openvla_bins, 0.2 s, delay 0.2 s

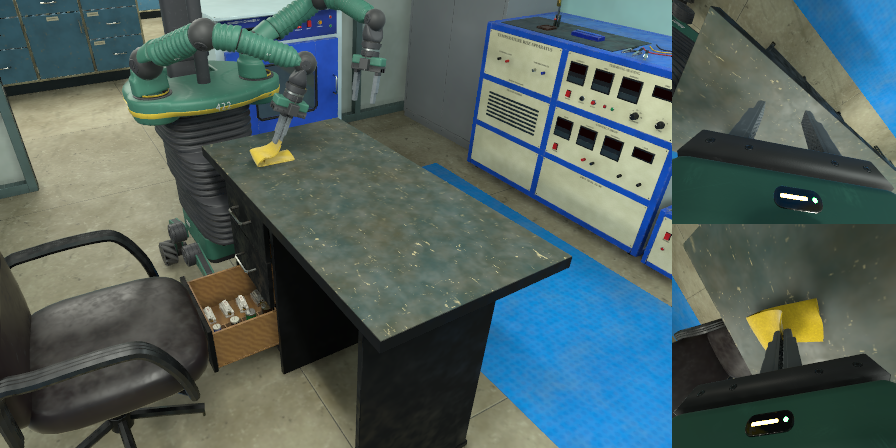R -192 -276 1709, -37 85 37, 84 14 52, 3. L 98 -443 1839, -13 93 34, 87 27 -41, 60. Base. Camera 1370, 0 -84 -55

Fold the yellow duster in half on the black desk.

133 134 136 128 129 128 0 128 128 128 128 128 128 139 128 128 128
